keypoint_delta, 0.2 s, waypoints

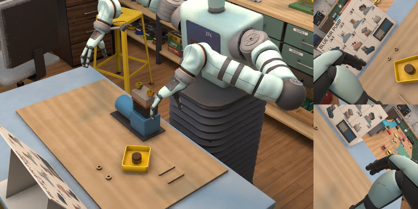R -230 718 1380, 0 100 0, -66 0 -75, 81, tips 12 -10 103, 18 89 104, 3 89 105. L 35 720 1043, 0 100 0, 88 0 47, 81, tips 13 11 103, 18 -88 104, 4 -90 105. Base. Camera 1767, 0 55 83, 100 -1 0

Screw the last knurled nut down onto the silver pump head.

done
